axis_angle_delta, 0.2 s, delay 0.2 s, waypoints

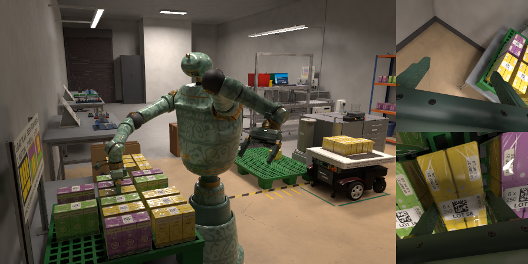R 550 10 259, 0 1 -100, -21 -98 -1, 84. L 220 559 514, 74 16 -66, 21 -98 0, 110. Base. Camera 983 1283 838, -56 -80 -22, -82 58 0

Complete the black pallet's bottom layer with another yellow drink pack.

right position: 0.0 0.0 -0.1; rotation: -0.22 -0.83 0.52 1.0; gripper: 6.3
left position: 0.0 0.0 0.0
base: 0.0 0.0 0.0
